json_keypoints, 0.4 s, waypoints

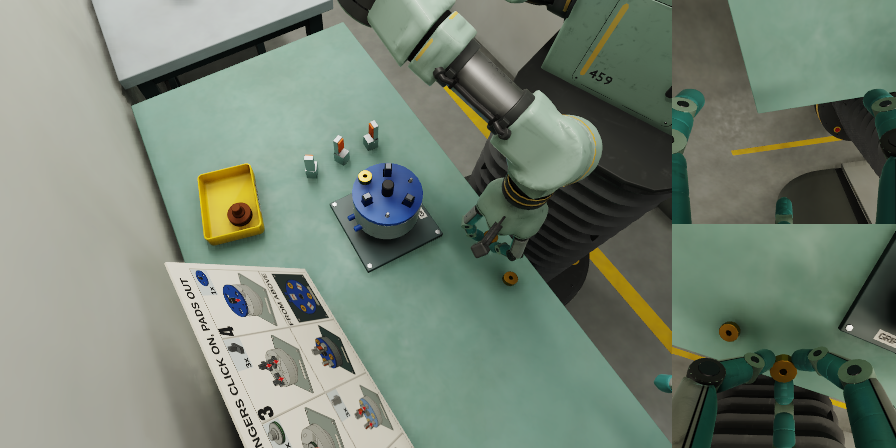R 388 -17 76, 0 0 -100, -46 -89 0, 18, tips 0 -17 146, 14 8 146, -15 9 146. L 486 305 217, 0 0 -100, 0 -100 0, 142, tips 0 82 147, 71 -41 147, -71 -41 147. Base. Camera 731 3 689, -28 -34 -90, -68 73 -6
{"right": {"points": [387.6, -17.1, 196.3, 396.3, -0.5, 76.3, 378.7, -34.2, 76.4], "thumb": [0.0, -17.4, 146.1], "index": [14.3, 8.0, 146.0], "middle": [-14.8, 8.7, 146.4]}, "left": {"points": [486.6, 304.6, 337.2, 486.5, 223.6, 217.2, 486.4, 385.7, 217.2], "thumb": [0.0, 82.0, 146.6], "index": [71.1, -41.0, 146.5], "middle": [-71.1, -41.0, 146.5]}, "base": [0.0, 0.0, 0.000]}

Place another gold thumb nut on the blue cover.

{"right": {"points": [421.0, -67.2, 249.0, 416.4, -56.9, 129.0, 425.6, -78.1, 129.1], "thumb": [0.0, -7.2, 141.6], "index": [2.3, 1.0, 140.0], "middle": [-1.8, -0.3, 139.4]}, "left": {"points": [486.9, 304.3, 337.1, 486.7, 223.4, 217.0, 486.5, 385.5, 217.2]}, "base": [0.1, 0.1, 0.000]}
